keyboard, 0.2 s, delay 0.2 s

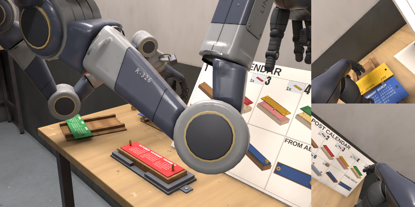R 238 119 566, 0 100 0, 77 0 63, 96, tips 15 -12 123, 24 105 124, 6 106 125, -10 40 66, -22 39 60. L 59 357 1039, -2 100 0, -78 -1 -63, 70, tips 15 -4 125, 24 -89 125, 6 -89 126, -10 -41 67, -21 -39 60. Base. Camera 441, 0 33 94, 100 1 0

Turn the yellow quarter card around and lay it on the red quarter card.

L> d1 f9 w4
